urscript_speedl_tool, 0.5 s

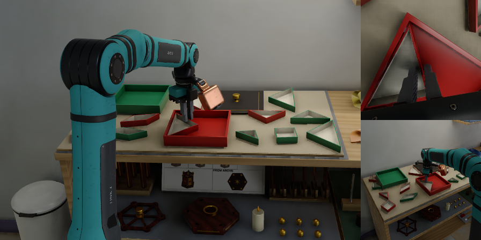R -20 707 1486, 0 100 0, 81 0 59, 13. Camera 1556, -3 43 90, 100 6 0

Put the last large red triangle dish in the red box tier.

speedl(in_tool([0.108, 0.087, -0.055, 0.00, 0.00, 0.00]), a=5)
rq_move(209)
